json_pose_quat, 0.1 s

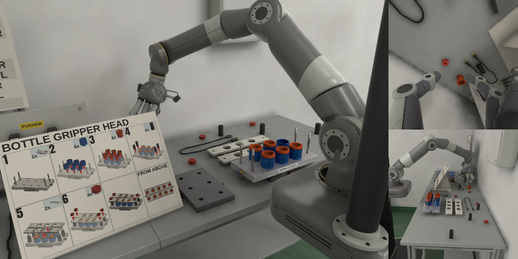R 722 239 148, 10 27 -96, -69 71 13, 57, tips 0 -41 175, 30 124 157, 0 39 177, -30 124 157. Base. Camera -268 625 524, 80 -48 -36, -53 -85 -4
{"arm": {"position": [0.722, 0.239, 0.148], "rotation": [0.098, -0.363, 0.920, 0.110], "gripper": 0.057, "thumb": [0.000, -0.041, 0.175], "index": [0.030, 0.124, 0.157], "middle": [0.000, 0.039, 0.177], "ring": [-0.030, 0.124, 0.157]}, "base": [0.000, 0.000, 0.000]}

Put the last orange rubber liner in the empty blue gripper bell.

{"arm": {"position": [0.737, 0.279, 0.143], "rotation": [0.112, -0.413, 0.897, 0.109], "thumb": [0.000, -0.042, 0.176], "ring": [-0.030, 0.125, 0.157]}}
